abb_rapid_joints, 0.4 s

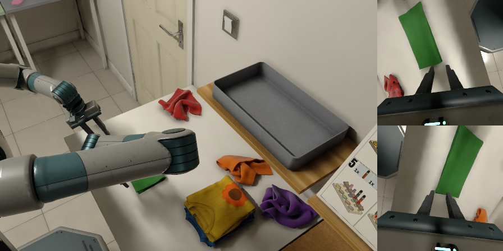R joints 89 18 -129 134 -137 75 28, 436 -79 84, 34 1 -94, 92 20 33, 39. L joints 27 46 -55 139 37 -92 148, 433 175 83, 30 -18 -94, -92 20 -33, 38. Torso joints 786. Base. Camera 241 -784 1115, 37 58 -73, 84 -54 0
T_ROB_R: MoveAbsJ [88.8,17.5,-128.5,133.7,-137.3,75.3,28.0], vmax, fine, tool0;
T_ROB_R: g_MoveTo 38.8;
T_ROB_L: MoveAbsJ [27.5,45.7,-55.2,138.6,36.9,-91.6,147.9], vmax, fine, tool0;
T_ROB_L: g_MoveTo 38.4;
Set_torso [785.6];
Set_base [0.0,0.0,0.0];

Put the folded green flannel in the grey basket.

T_ROB_R: MoveAbsJ [94.2,16.3,-128.6,130.2,-126.9,66.4,10.5], vmax, fine, tool0;
T_ROB_L: MoveAbsJ [35.3,47.2,-55.3,137.3,49.6,-96.1,136.9], vmax, fine, tool0;
